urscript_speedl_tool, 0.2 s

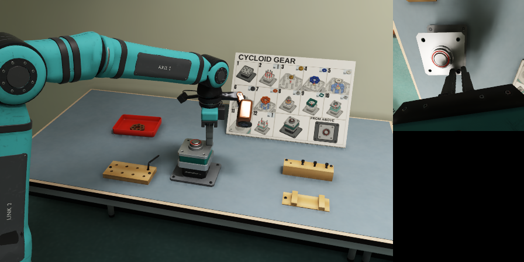R 35 640 1077, 0 100 -1, 5 1 100, 14. Camera 749, 0 49 87, 100 1 0

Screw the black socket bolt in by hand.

speedl(in_tool([0.003, -0.001, 0.003, -0.02, 0.03, -1.36]), a=5)
rq_move(223)
